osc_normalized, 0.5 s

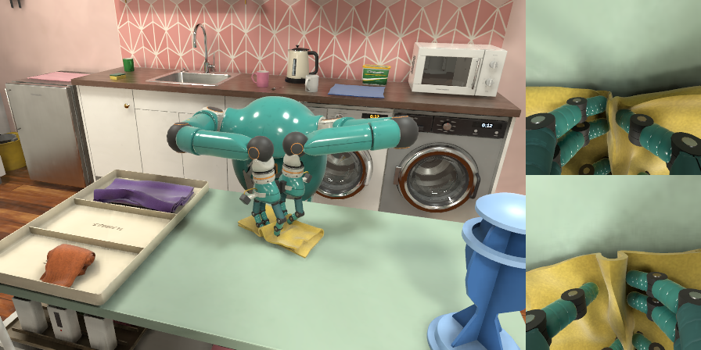R 532 126 825, 4 16 -99, -53 -83 -16, 26, tips 0 -23 146, 12 20 146, -12 20 146. L 459 156 820, 3 -5 -100, 54 84 -3, 5, tips 0 10 142, 12 -13 145, -12 -10 144. Base. Camera 1433 367 1408, -88 -26 -41, -29 96 1

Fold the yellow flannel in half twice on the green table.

[0.004, 0.008, -0.005, -0.011, 0.011, -0.001, 0.24, 0.000, 0.000, 0.000, 0.000, 0.035, 0.002, 0.000, 0.036, -0.004, 0.000, 0.000, 0.000, 0.000, 0.000, 0.000, 1.00, 0.000, 0.000, 0.000, 0.000, 0.000, 0.000, 0.000, 0.000, 0.000, 0.000, 0.000, 0.000]
